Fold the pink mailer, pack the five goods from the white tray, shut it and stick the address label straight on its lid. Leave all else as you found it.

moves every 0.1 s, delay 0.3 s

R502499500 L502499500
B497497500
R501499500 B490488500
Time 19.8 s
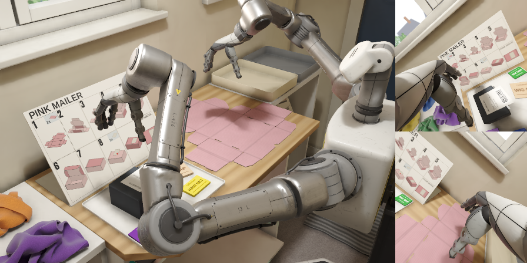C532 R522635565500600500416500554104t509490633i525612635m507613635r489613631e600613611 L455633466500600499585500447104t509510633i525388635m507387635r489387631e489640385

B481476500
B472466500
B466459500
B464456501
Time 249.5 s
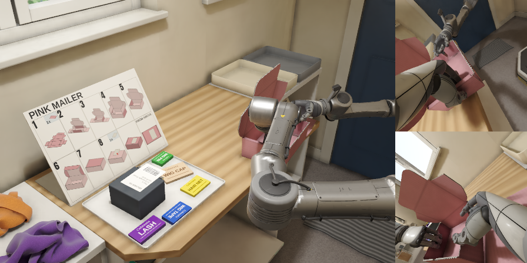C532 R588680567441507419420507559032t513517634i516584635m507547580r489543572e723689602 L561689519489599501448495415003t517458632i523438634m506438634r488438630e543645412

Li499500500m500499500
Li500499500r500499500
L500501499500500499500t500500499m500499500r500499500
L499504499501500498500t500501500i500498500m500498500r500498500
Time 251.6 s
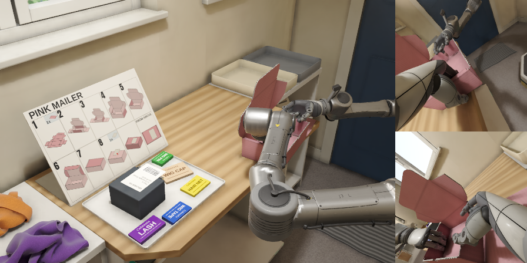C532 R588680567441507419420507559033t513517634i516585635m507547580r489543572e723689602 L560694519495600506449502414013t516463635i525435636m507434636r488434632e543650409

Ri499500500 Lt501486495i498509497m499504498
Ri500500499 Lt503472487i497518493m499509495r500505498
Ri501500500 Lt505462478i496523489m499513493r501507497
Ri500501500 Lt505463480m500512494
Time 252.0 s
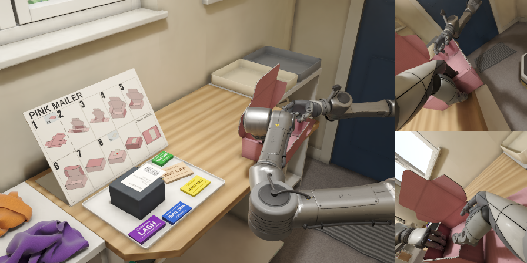C532 R588680567441507419420507559033t513517634i516585635m507547580r489543572e723689602 L560694519495600506449502414007t517460635i525437636m507437636r488438632e543650409

Lt505462480i495522490m500512495
Lt505462480
Lt505462480
L501502499499501501500t505462480
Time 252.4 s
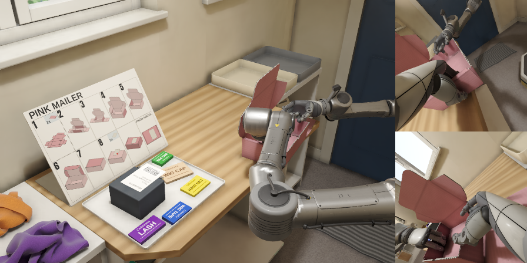C532 R588680567441507419420507559033t513517634i517585635m507547580r489543572e723689602 L560694519495600506449502414003t517459634i528440635m507439635r489439631e543650409

L501505500497501502500t505462480
L501507500497500502500t505462480
L500509499497500502500t505462480
Ri500499500 L500510499496500502500t505462480
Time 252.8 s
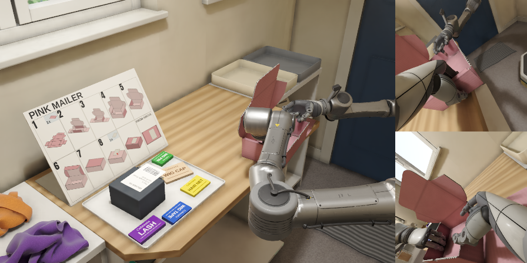C532 R588680567441507419420507559033t513517634i516585635m507547580r489543572e723689602 L560694519494600504448500415003t517459634i526440635m507439635r489439631e543650410

L500510499496500502500t505462480
L500511499496500501500t505462480
L500511499496500501500t505462480
Lt505461480
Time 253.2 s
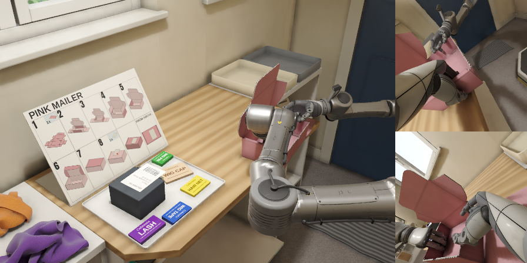C532 R588680567441507419420507559032t513517634i516585635m507547580r489543572e723689602 L560695519491600500448495415003t517459634i526440635m507440635r489440631e543649412

Lt505461479
Lt505461479
Lt505461479
Lt505461479
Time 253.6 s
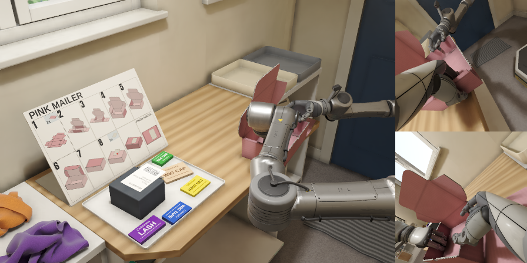C532 R588680567441507419420507559032t513517634i516584635m507547580r489543572e723689602 L560695519490599498448493415003t517460634i526441635m507440634r489440631e543648414

Lt505461479
L500512498t505461479
Lt505461479
L499511498499500500500t505461479
Lt505461479
Lt505461480
Lt505461480
R500499500 Lt505461479
R503495504 L500508498500500499500t505461479
R507491509499499498500 L500505498502500498500t505461479
R512489516498498496500 L500502498503500498500t505461480
R517489522497498494500 L500499498503500498500t505461480
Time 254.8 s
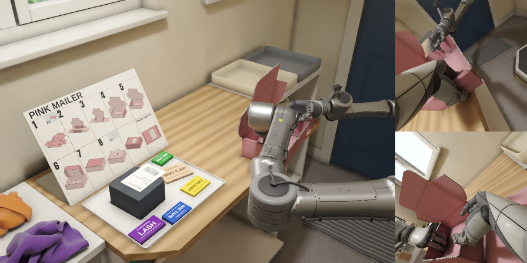C532 R589680567441506420420507559033t513517634i516584635m507547580r489543572e723689602 L560695519490599498449493415003t517460634i526441635m507440634r489440631e543648413

R522491528496497491500 L500499499502500499500t505461480i495521490
R524493531495496489500 L501499499t505461480
R522496531493498488500 Lt505461480
R518498529491500487500e511472505 Lt505462480m498511494
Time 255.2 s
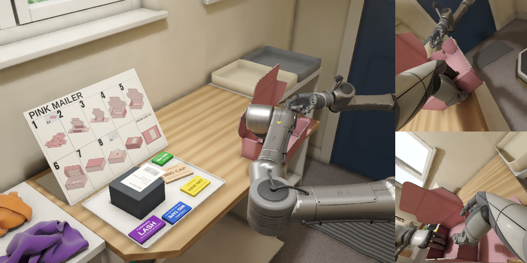C532 R596676577444508417419518556033t513517634i516584635m507547580r489543572e730682603 L560694519492600502448498414003t517460634i525441635m507440635r489440631e543650411

R515499526491502487500 Lt505462480
R513500524491503488500 Lt505462480
R512501523491504488500 Lt505462480
R511501523490504487500 L500499499t505462480
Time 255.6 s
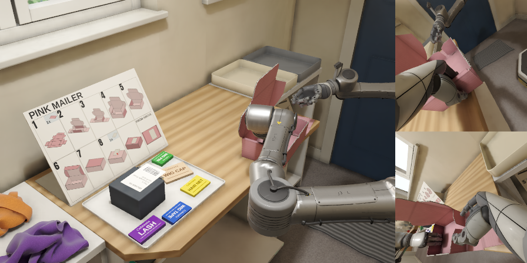C532 R604675590446508416424539552033t513517634i516584635m507547580r489543572e736670605 L561694519492600502448498414003t517459634i524440635m506440635r489440631e543650411

R512501522490504487500 L499499501t505462480
R512500523491504488500 L499500503500501500500t504462480
R512501523491504487500 L499500505t504462480
R512500523491504487500 L498500507501502500500t504462480
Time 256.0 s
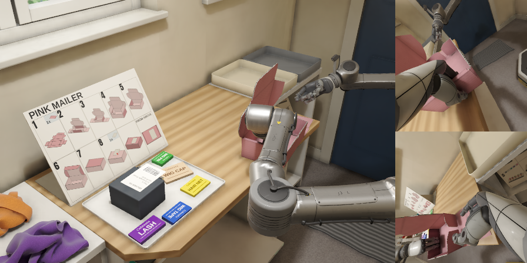C532 R608676600443506418437560549033t513517634i516584635m507547580r489543572e738661606 L560694520492600502448498414003t517459634i524440635m505440635r489440631e543650411

R512500522491503488500 L498500510501502500500t504462480
R512500522491503488500 L498500511500502501500t504462480
R510501520490503487500e490488504 L497500511500502501500t504462480
R508502516490503487500 L497499511500502500500t504462480
